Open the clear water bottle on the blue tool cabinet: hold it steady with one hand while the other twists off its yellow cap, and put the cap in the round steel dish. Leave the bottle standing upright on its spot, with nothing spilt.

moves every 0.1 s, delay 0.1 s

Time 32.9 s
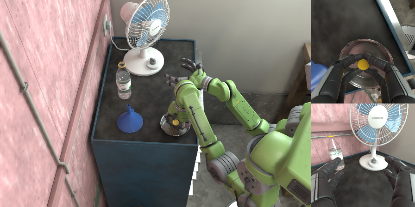C552 R522768509421514559560502580104t518440647i518560647m482561647r482440647e628805443 L522796457489598517580519443000t520506644i518493644m482492644r482509645e563774391

hold
hold
hold
hold
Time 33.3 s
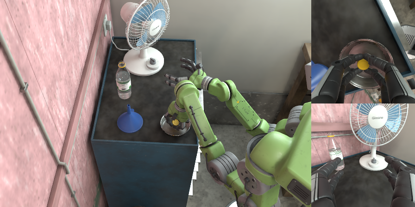C552 R522768509421514559560502580104t518440647i518560647m482561647r482440647e628805443 L522796457489598517580519443000t520506644i518493644m482492644r482509645e563774391

L500499500
hold
R500499499
L501500499
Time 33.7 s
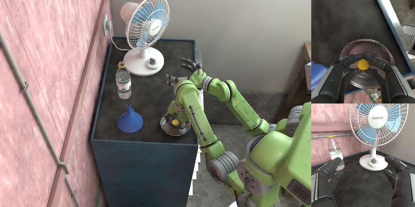C552 R522768509421514559560502580104t518440647i518560647m482561647r482440647e628805443 L521796457489598517580519443000t520506644i518493644m482492644r482509645e563774391

hold
hold
hold
Lm500513494r500485493
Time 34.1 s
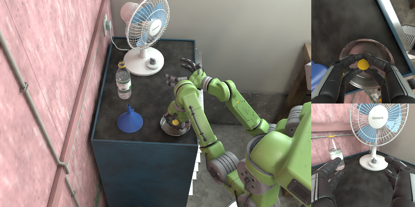C552 R522768509421514559560502580104t518440647i518560647m482561647r482440647e628805443 L521796457489598517580519443000t520506644i518493644m482492644r482509645e563774391

R501500499 Li500510495m500496499r500504499
hold
Lm500496499r500504499
Lm500496499r500504499
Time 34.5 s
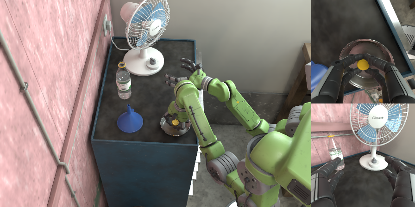C552 R522768509421514559560502580104t518440647i518560647m482561647r482440647e628805443 L521796457489598517580519443000t520505644i518493645m482490643r482512643e563774391

hold
Li500508496m500496499r500504499
Lm500496499r500505500
Lm500496499r500506501
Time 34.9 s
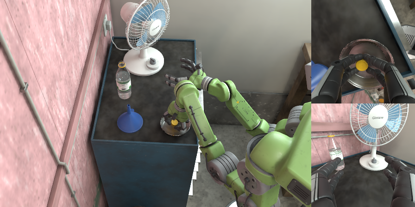C552 R522768509421514559560502580104t518440647i518560647m482561647r482440647e628805443 L521796457489598517580519443000t519504644i518493644m482481644r482517643e563774391

Lm500496500r500507502
Lm500494500r500507501
Lm500493501r500507501
Lm500492501r500506500
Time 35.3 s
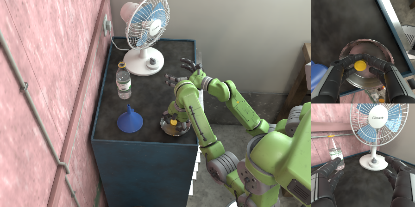C552 R522768509421514559560502580104t518440647i518560647m482561647r482440647e628805443 L521796457489598517580519443000t519504643i518493644m482474644r482525644e563774391

Lm500491501r500506500
L501495499501500501500m500494501r500507500
L500484499503500502500m500499501r500506501
L499472500506500504500m500501501
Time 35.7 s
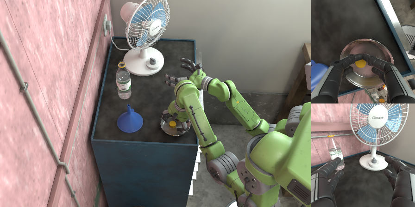C552 R522768509421514559560502580104t518440647i518560647m482561647r482440647e628805443 L521793457488597519580521443000t519504643i518493644m482467645r482532645e563773390

L496463501509500505500m500502501r500502501
L494459501510500506500r500501501
L492460501510500507500m500501501r500501501
L492464502510500506500e496494503
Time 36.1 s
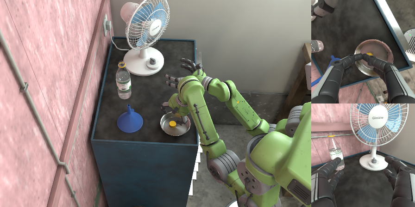C552 R522768509421514559560502580104t518440647i518560647m482561647r482440647e628805443 L518777458479592532577536447000t519504643i518493644m482469646r482534646e562770391

L493472503508500505500e496495502
L495481502506500504500
L498490500
hold
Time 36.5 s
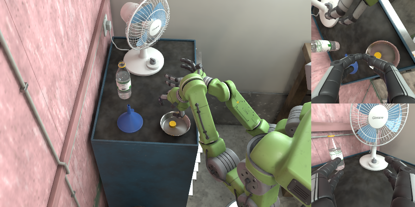C552 R522768509421514559560502580104t518440647i518560647m482561647r482440647e628805443 L515768459474588540575544451000t519504643i518493644m482469647r482535646e561768391

hold
hold
Lt500519503i500485502m500508500r500488500
Lt500525503i500479502m500503500r500494500
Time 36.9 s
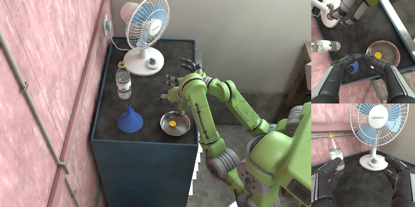C552 R522768509421514559560502580104t518440647i518560647m482561647r482440647e628805443 L515768459474588540575545451000t519504643i518492644m482469647r482535646e561768391

Lt500528503i500474502m500496500r500501500
Lt500520501i500479501m500489500r500510500
hold
hold
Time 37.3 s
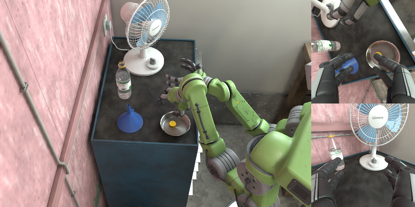C552 R522768509421514559560502580104t518440647i518560647m482561647r482440647e628805443 L515768459474588540575545451052t519535647i518466647m482466647r482534646e561768391

hold
hold
hold
hold
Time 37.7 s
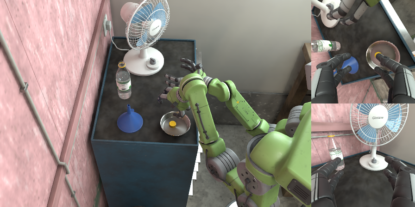C552 R522768509421514559560502580104t518440647i518560647m482561647r482440647e628805443 L515768459474588540575545451059t519538647i518463647m482463647r482538646e561768391

hold
hold
hold
hold
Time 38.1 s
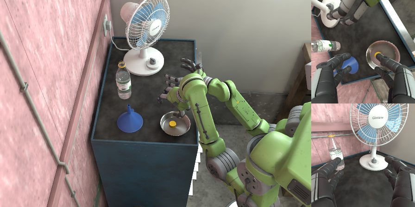C552 R522768509421514559560502580104t518440647i518560647m482561647r482440647e628805443 L515768459474588540575545451059t519538647i518463647m482463647r482538646e561768391

hold
hold
hold
hold
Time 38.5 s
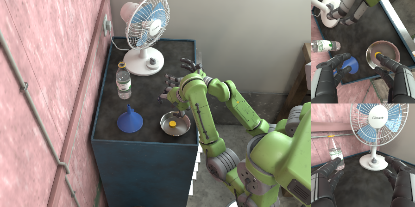C552 R522768509421514559560502580104t518440647i518560647m482561647r482440647e628805443 L515768459474588540575545451059t519538647i518463647m482463647r482538646e561768391

hold
hold
hold
hold
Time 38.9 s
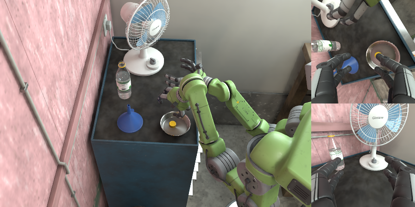C552 R522768509421514559560502580104t518440647i518560647m482561647r482440647e628805443 L515768459474588540575545451059t519538647i518463647m482463647r482538646e561768391

done
